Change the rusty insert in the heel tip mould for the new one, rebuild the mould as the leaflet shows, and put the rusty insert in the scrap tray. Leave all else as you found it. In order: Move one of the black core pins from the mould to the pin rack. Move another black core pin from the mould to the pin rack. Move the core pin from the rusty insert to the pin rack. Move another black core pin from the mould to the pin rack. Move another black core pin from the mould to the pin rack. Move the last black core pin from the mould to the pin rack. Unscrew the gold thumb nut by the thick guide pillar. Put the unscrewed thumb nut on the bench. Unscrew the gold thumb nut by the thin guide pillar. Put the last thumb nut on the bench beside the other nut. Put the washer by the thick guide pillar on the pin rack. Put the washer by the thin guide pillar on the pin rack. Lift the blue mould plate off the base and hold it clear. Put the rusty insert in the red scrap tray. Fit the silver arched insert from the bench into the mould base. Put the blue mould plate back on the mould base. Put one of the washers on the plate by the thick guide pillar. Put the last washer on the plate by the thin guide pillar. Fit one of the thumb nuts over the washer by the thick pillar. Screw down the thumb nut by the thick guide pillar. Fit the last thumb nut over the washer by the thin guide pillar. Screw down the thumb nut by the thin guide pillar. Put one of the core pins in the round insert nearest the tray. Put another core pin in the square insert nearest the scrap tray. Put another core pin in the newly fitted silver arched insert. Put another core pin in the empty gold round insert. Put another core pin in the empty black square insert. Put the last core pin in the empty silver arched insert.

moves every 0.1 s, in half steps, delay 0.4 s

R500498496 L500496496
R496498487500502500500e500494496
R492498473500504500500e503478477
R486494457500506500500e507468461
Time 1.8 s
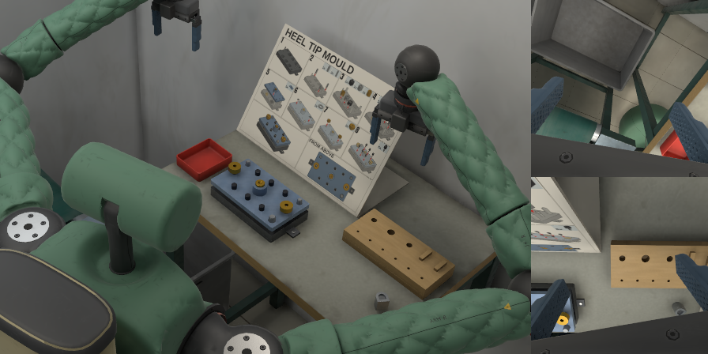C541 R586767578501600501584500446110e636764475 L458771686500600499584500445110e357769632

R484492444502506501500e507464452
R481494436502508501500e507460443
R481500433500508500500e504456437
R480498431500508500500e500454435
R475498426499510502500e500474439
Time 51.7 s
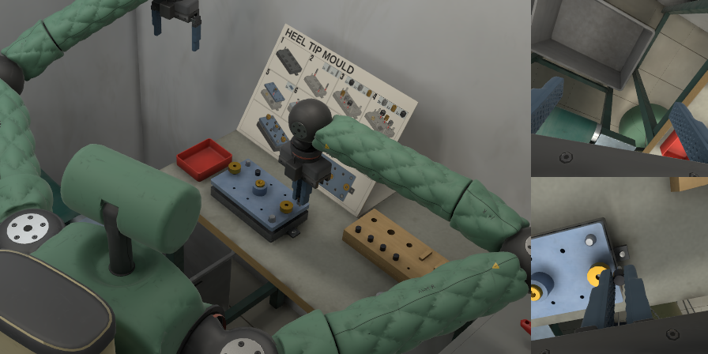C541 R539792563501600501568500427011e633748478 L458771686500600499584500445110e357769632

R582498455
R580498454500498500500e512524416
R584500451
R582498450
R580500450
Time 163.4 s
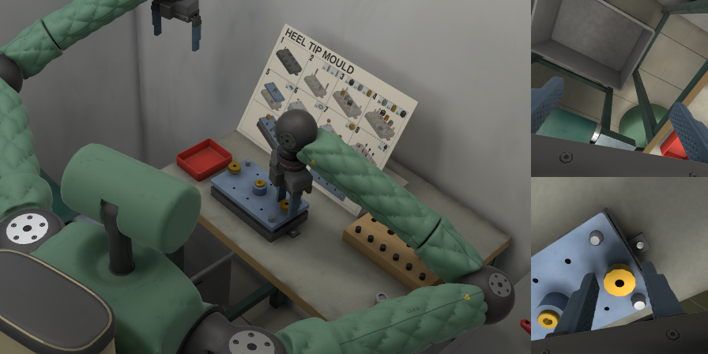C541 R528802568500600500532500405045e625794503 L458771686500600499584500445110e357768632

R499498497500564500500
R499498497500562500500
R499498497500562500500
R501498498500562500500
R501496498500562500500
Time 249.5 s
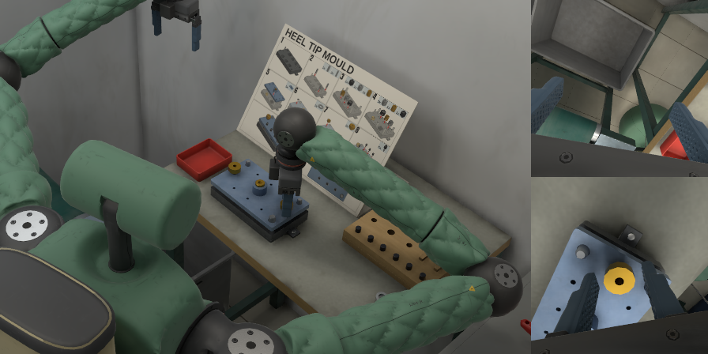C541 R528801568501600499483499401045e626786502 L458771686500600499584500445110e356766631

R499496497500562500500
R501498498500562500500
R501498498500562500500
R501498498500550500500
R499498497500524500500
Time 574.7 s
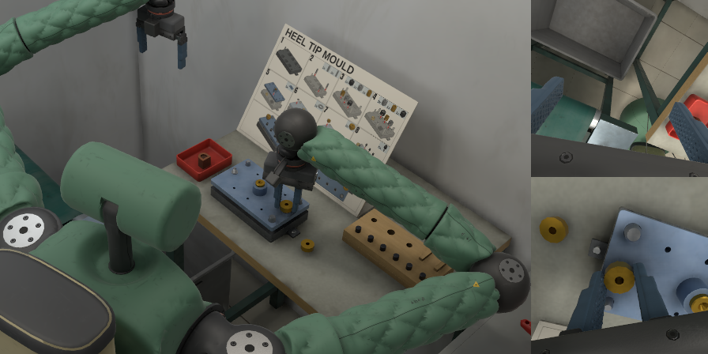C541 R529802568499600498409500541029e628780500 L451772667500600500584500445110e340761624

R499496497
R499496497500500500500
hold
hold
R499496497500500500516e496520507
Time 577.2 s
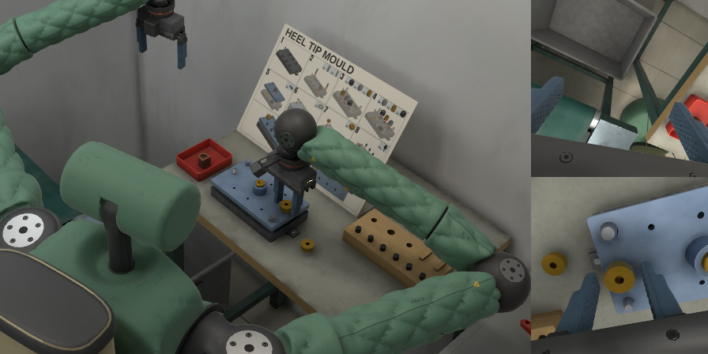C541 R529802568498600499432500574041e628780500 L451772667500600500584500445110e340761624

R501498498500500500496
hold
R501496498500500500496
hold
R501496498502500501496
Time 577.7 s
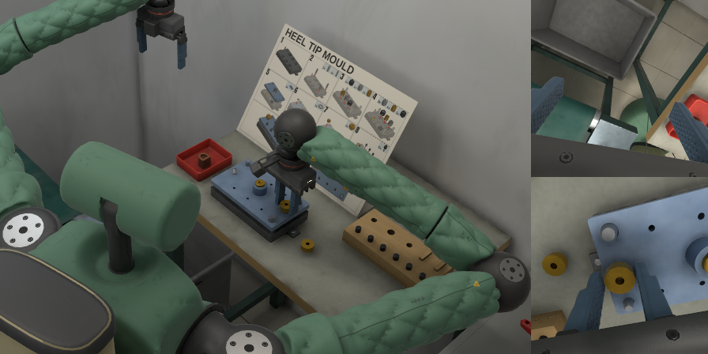C541 R528802568498600498432500574033e628780500 L451772667500600500584500445110e340761624

hold
R501496498500500500505
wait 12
R499498497501504498500
R499498497501516498500
R499498497500528500500
R500498496500532500500
R502498496500530500500
R501498498500532500500
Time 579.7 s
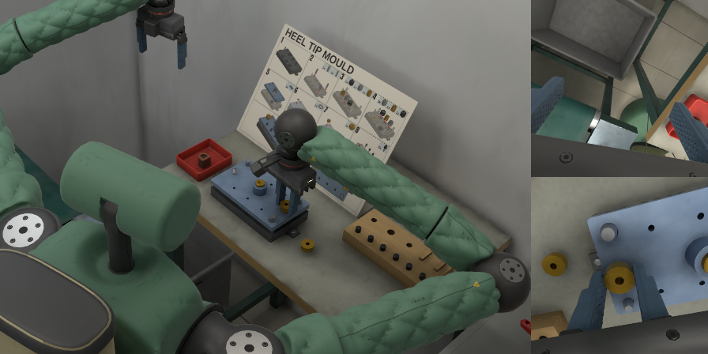C541 R528802568499600499434500575029e628780500 L451772667500600500584500445110e340761624

R499498497500532500500
R499498497500530500500
R499498497500532500500
R501496498500532500500
R502496496500532500500
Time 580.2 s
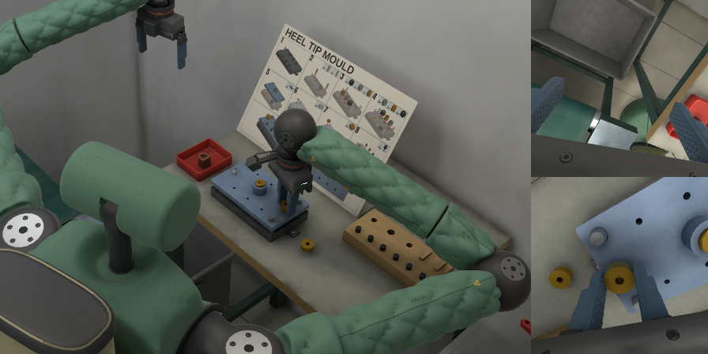C541 R528802568498600499455500590029e628779499 L451772667500600500584500445110e340761624

R502496496500532500500
R501496498500526500500
R501496498500514500500
hold
hold
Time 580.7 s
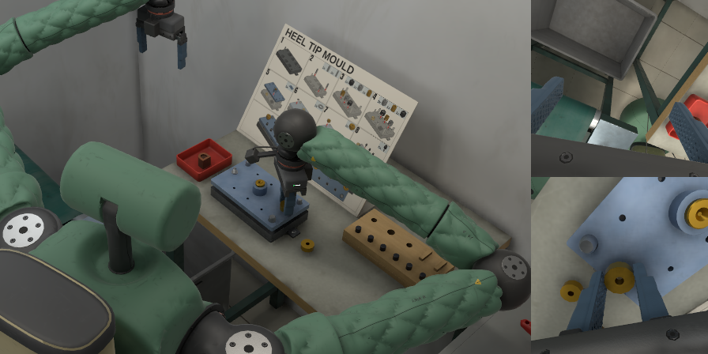C541 R528802568498600500483500599029e628778499 L451772667500600500584500445110e340761624

R501498498500500500516
hold
hold
hold
hold
hold
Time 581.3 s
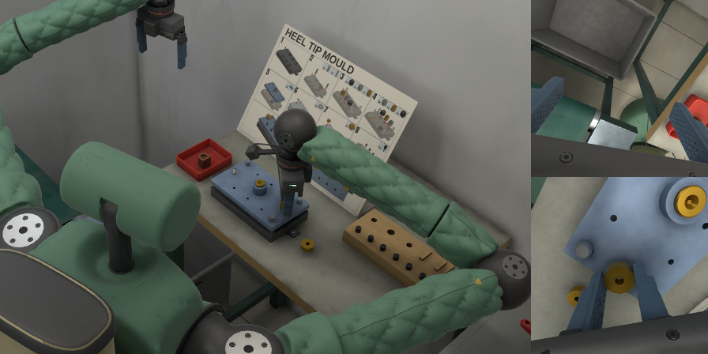C541 R528802568498600500495500600029e628777499 L451772667500600500584500445110e340761624

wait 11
R500498496500490500500
R500498496500466500500
R499496497502446501500
R499496497502438501500
R499498497502436501500
R501498498500438500500
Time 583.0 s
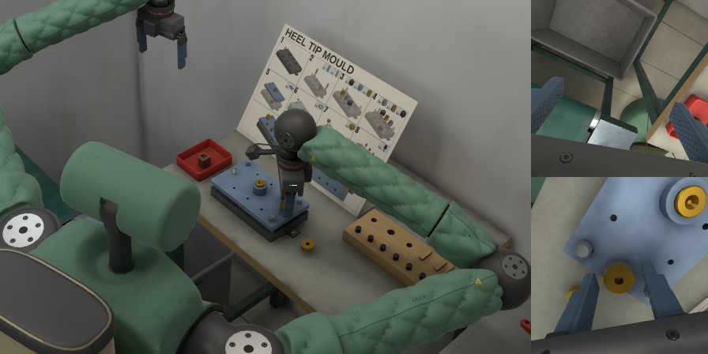C541 R528802567498600499489500599045e628778499 L451772667500600500584500445110e340761624

R501498498500438500500
R499498497502438501500
R499498497502438501500
R500496496500438500500
R500496496500438500500
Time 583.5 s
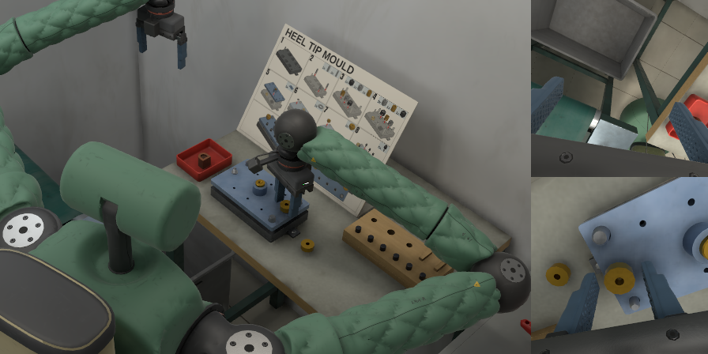C541 R528802568498600499437500578045e628781500 L451772667500600500584500445110e340761624

R501498498502438501500
R501498498502438501500
R499498497502436501500
R499498497500438500500
R499498497500438500500
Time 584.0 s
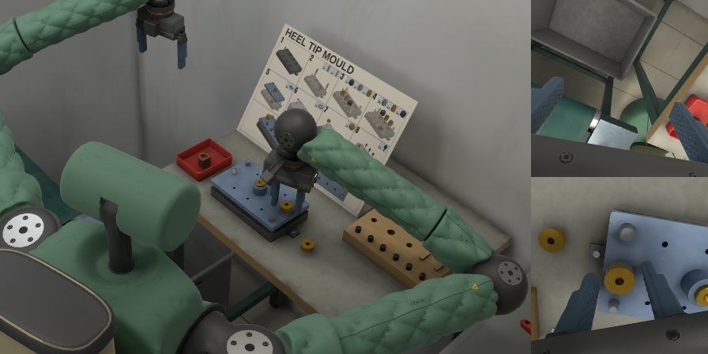C541 R528802568498600498405499531045e627784500 L451772667500600500584500445110e340761624

R501498498502438501500
R501498498502438501500
R501496498502438501500
R501496498500438500500
R502498496501438498500
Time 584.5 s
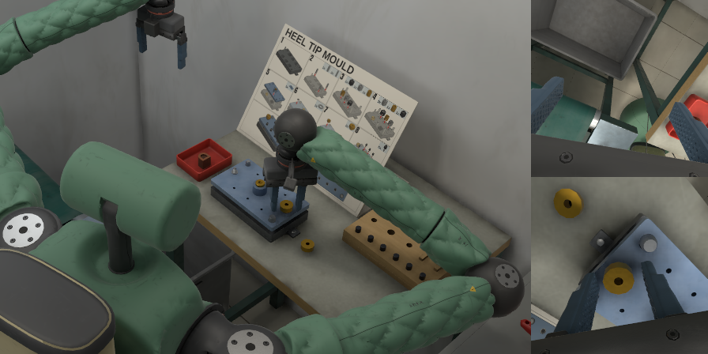C541 R528802568499600498404498473045e627787501 L451772667500600500584500445110e340761624

R500498496503438499500
R499498497502438501500
R501498498500438500500
R501498498500438500500
R499496497500438500500
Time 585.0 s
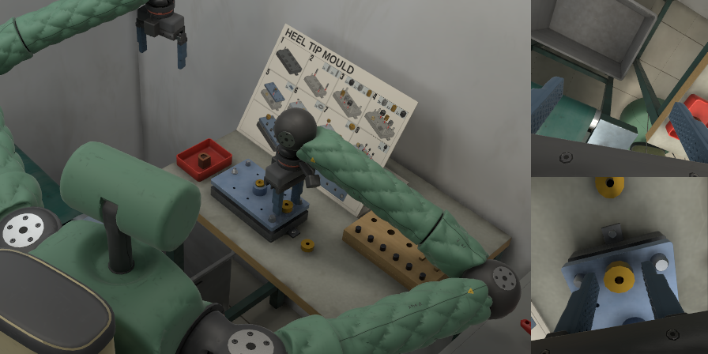C541 R528802568500600499435499424045e626789502 L451772667500600500584500445110e340761624

R499498497500438500500
R502498496500446500500
R502498496500470500500
hold
hold
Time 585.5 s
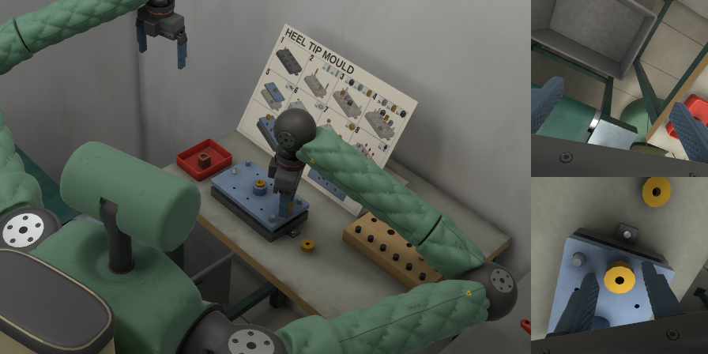C541 R528802568501600499487499401045e625792503 L451772667500600500584500445110e340761624

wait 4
R499498497502500501496
hold
hold
R502496496500500500496
hold
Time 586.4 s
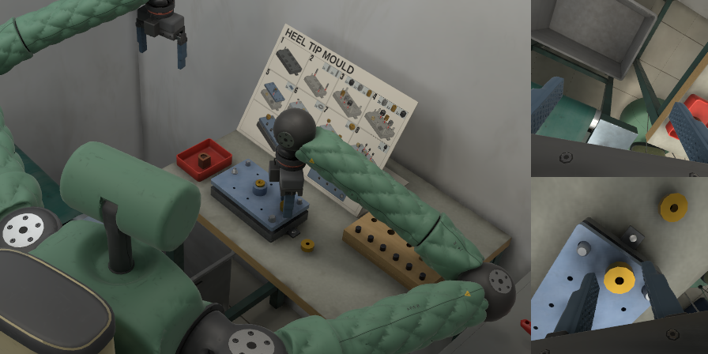C541 R528802568501600499505499400045e625792504 L451772667500600500584500445110e340761624

R501496498500500500496
hold
R499498497500500500496
hold
R499498497500500500496
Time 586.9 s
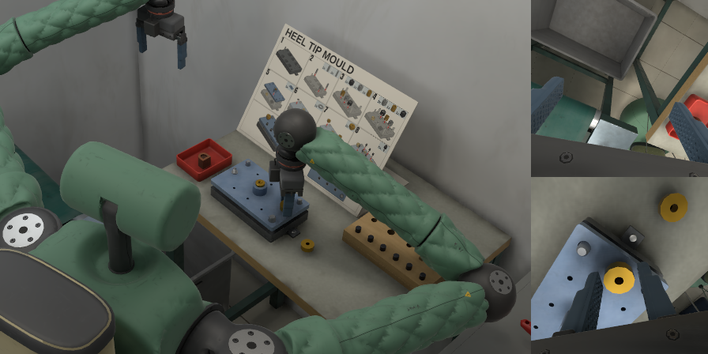C541 R528802568500600499505499400037e625792503 L451772667500600500584500445110e340761624

hold
R501498498500500500496
hold
R501498498500500500505
hold
hold
hold
R500498496
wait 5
R501498498
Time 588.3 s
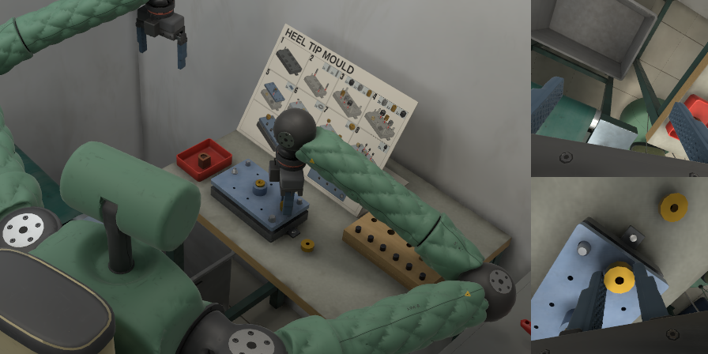C541 R528802568501600499505499400029e625792503 L451772667500600500584500445110e340761624

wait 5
R499498497500512500500
R499498497500544500500
R499498497500570500500
R499498497500578500500
R499498497500580500500
R499498497500582500500
R499498497499582502500
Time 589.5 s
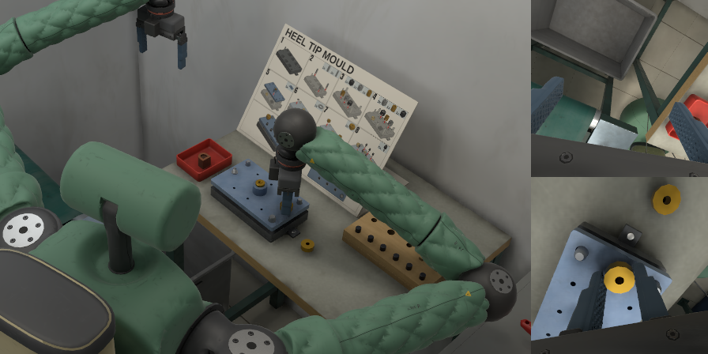C541 R528802568500600499477499403029e625791503 L451772667500600500584500445110e340761624

R499498497499580502500
R502498496497580501500
R502496496498580499500
R500496496500580500500
R499496497500582500500
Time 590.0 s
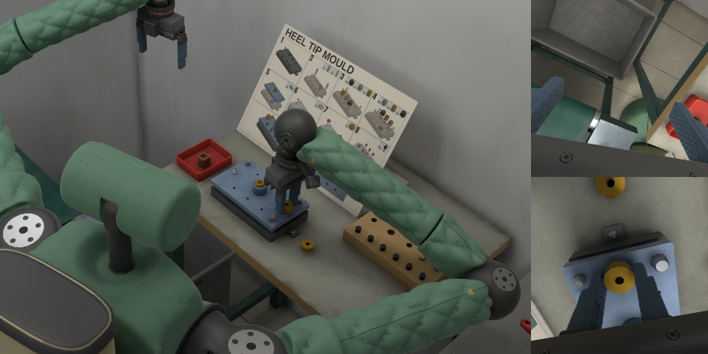C541 R529802568500600499417499444029e626789502 L451772667500600500584500445110e340761624

R499496497500582500500
R499496497500582500500
R500496496500580500500
R501496498498580499500
R501496498498582499500
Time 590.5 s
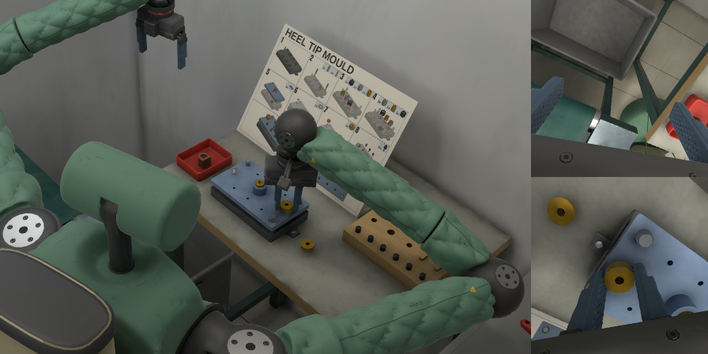C541 R529802568499600499401499516029e627786501 L451772667500600500584500445110e340761624

R501496498500582500500
R501496498500582500500
R502496496500582500500
R502496496498580499500
R502496496498568499500
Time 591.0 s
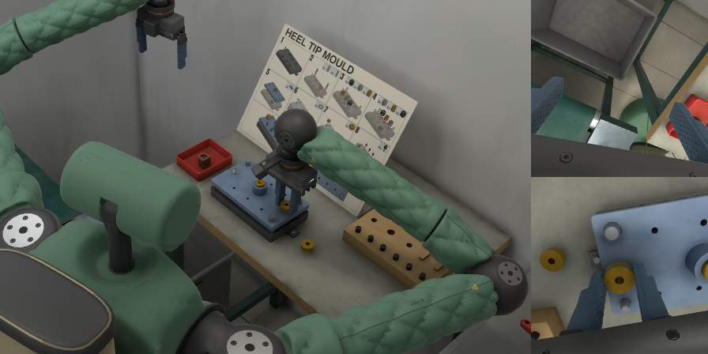C541 R528802568498600499437499578029e628782500 L451772667500600500584500445110e340761624

R501496498500538500500
hold
hold
hold
R501498498500500500516
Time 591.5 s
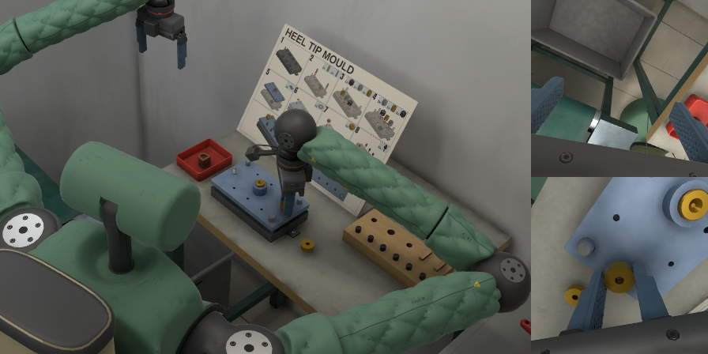C541 R528802568498600500493500600029e628780499 L451772667500600500584500445110e340761624

hold
hold
hold
hold
hold
hold
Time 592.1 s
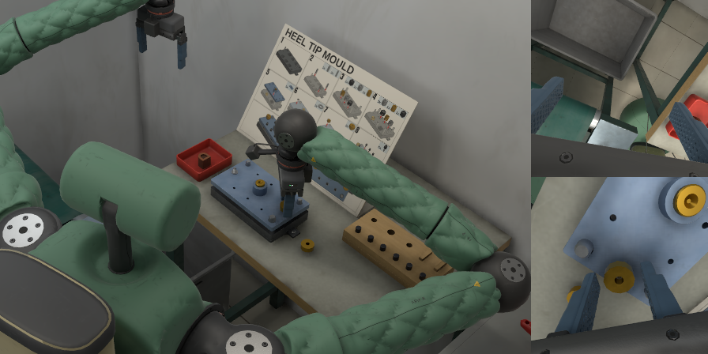C541 R528802568498600500495500600045e628780499 L451772667500600500584500445110e340761624

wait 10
R500498496500490500500
R500498496500466500500
R499496497502446501500
R499496497502438501500
R499498497502438501500
R501498498500438500500
R501498498500436500500
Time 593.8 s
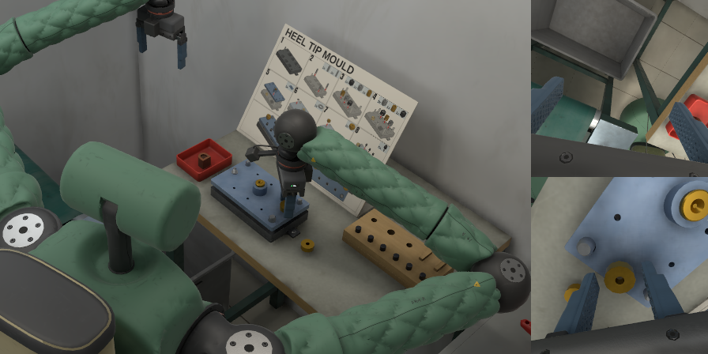C541 R528802568498600499479500598045e628781499 L451772667500600500584500445110e340761624

R499498497502436501500
R499498497502438501500
R500496496500438500500
R499496497500438500500
R501498498502438501500
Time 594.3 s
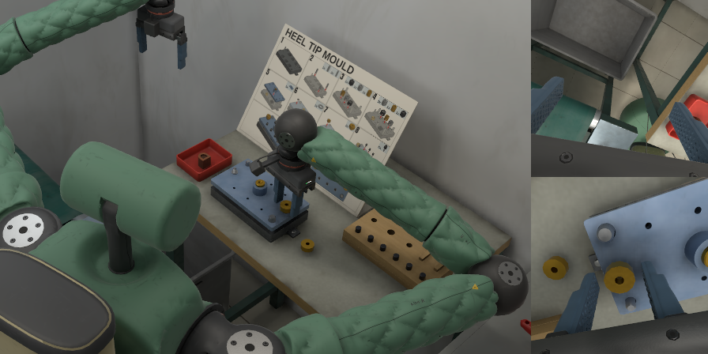C541 R528802568498600499432500574045e627783500 L451772667500600500584500445110e340761624

R501498498502438501500
R502498496502436501500
R499498497502436501500
R499498497500438500500
R499496497501438498500
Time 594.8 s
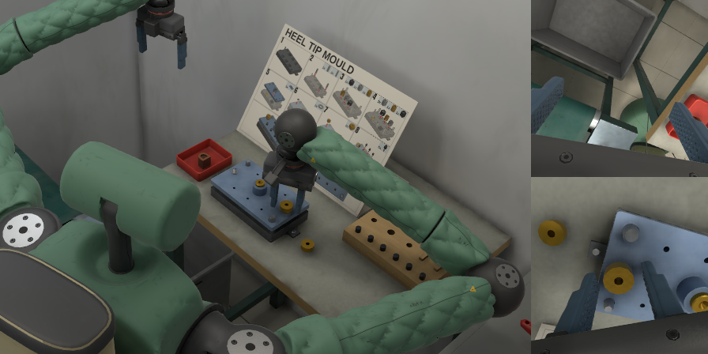C541 R528802568498600498402498520045e627787501 L451772667500600500584500445110e340761624

R501496498503438499500
R502498496502436501500
R502498496500436500500
R502498496500438500500
R501498498500440500500
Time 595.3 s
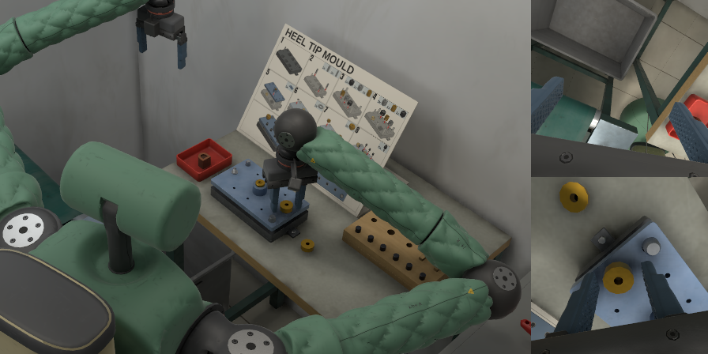C541 R528802568499600498405499468045e626789502 L451772667500600500584500445110e340761624

R499498497500438500500
R499496497502438501500
R499498497502438501500
R501498498500436500500
R501498498500436500500
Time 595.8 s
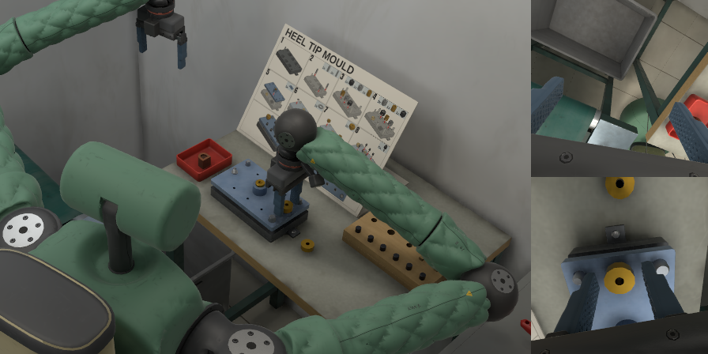C541 R528802568500600498444499417045e625792503 L451772667500600500584500445110e340761624

R501496498500446500500
R499498497500472500500
hold
hold
R502496496
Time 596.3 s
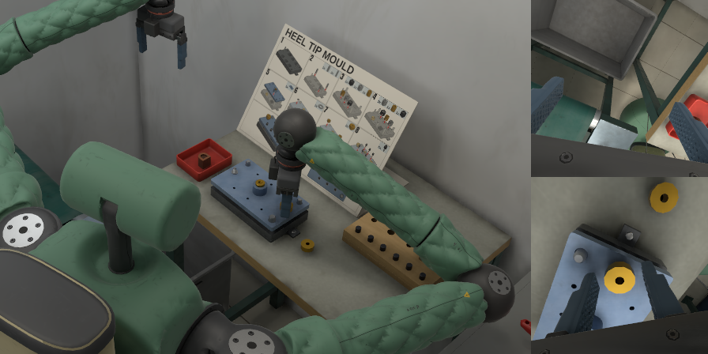C541 R528802568501600499498499400045e624794504 L451772667500600500584500445110e340761624

hold
hold
hold
R499498497502500501496
hold
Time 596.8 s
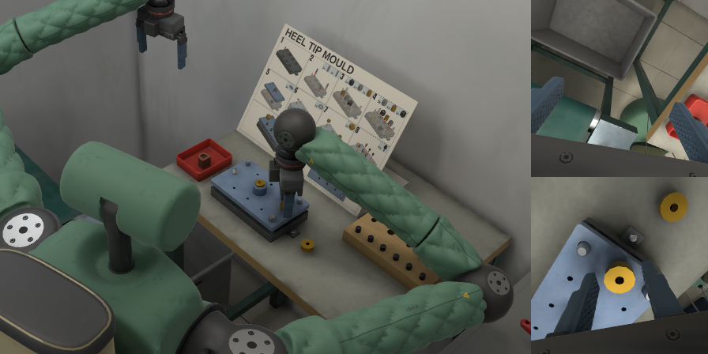C541 R528802568501600499505499400045e624794504 L451772667500600500584500445110e340761624

R502498496500500500500
R502498496500500500496
hold
R499496497500500500496
hold
R501498498500500500496
R501498498
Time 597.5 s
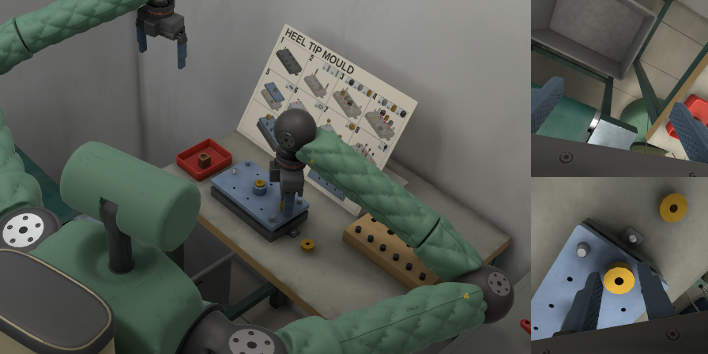C541 R528802568500600499505499400037e625794504 L451772667500600500584500445110e340761624

R502498496500500500496
hold
R499498497500500500496
hold
R499498497500500500505
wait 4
